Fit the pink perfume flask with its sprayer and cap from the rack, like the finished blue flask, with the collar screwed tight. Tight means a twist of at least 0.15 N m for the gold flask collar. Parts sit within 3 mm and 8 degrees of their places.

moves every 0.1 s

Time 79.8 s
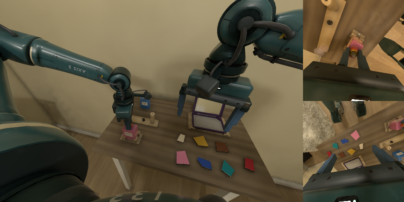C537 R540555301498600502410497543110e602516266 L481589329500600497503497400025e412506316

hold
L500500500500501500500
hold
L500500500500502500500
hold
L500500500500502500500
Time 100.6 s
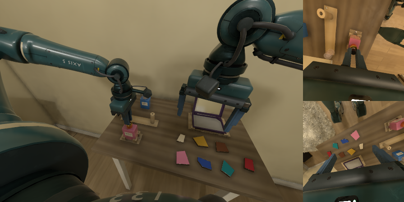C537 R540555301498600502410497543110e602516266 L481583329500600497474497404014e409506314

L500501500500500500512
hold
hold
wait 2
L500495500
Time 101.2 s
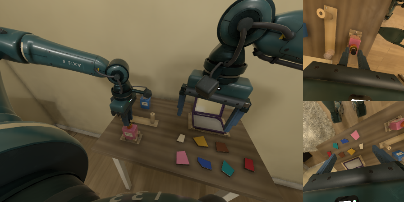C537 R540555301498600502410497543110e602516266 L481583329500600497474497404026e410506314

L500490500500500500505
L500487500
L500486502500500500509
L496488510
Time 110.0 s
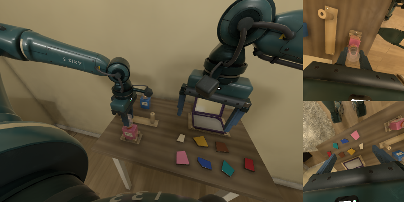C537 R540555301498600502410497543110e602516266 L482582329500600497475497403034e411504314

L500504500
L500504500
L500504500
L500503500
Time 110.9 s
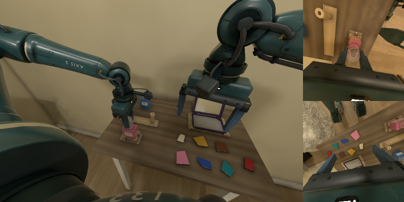C537 R540555301498600502410497543110e602516266 L482585329500600497475497403034e411505315

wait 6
L500501501
L500503501
L499504501
L499505501
hold
L499504501
hold
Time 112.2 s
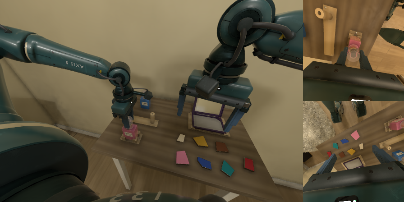C537 R540555301497600502410497543110e602516267 L482585329500600497475497403034e411505315

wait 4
L500501500
L500502500500500500522
hold
hold
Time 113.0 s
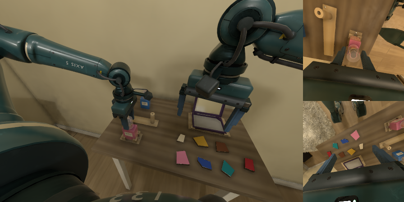C537 R540555301498600502410497543110e602516266 L482586328500600497475497403051e411505315

L500500500
hold
hold
L500496500
L499491500500500500505
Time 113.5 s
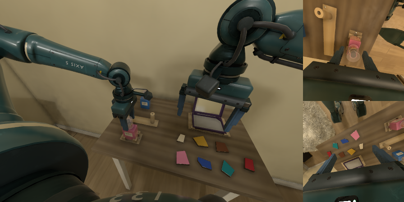C537 R540555301498600502410497543110e602516266 L482585328500600497475497403056e411505314

L499486500
L499482500500500500511
L500477500
L500473499500500500505
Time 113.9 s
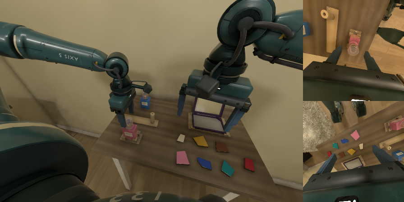C537 R540555301498600502410497543110e602516266 L481577328500600497475497403068e409503312

L497472498
L494472497500500500506
L492473494
L491474492500500500504
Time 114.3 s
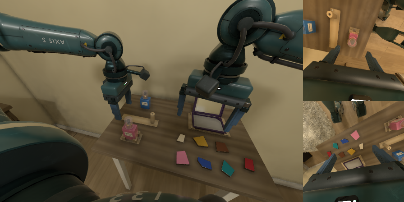C537 R540555301497600502410497543110e602516266 L479565327501600497476497403079e405502307

L490478492
L491482493
L493487494
L495491496
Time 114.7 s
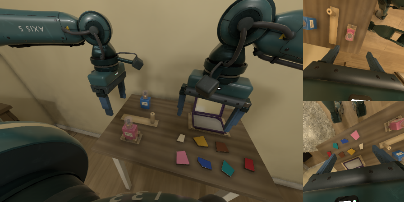C537 R540555301497600502410497543110e602516266 L475556324501600497475498403083e401503303

L497496498
L499499499500500500505
hold
L500500500500500500497
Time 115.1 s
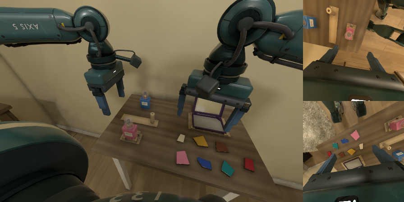C537 R540555301498600502410497543110e602516266 L475555323501600497475497403088e400503302

hold
hold
hold
hold
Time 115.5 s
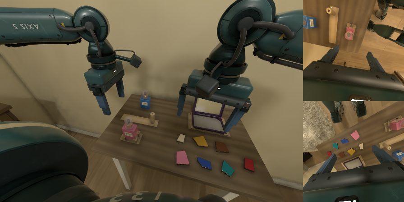C537 R540555301498600502410497543110e602516266 L475555323501600497475497403085e400504302

hold
hold
hold
hold
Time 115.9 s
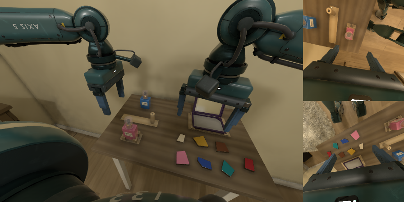C537 R540555301498600502410497543110e602516266 L475555323501600497475497403085e400503302

done
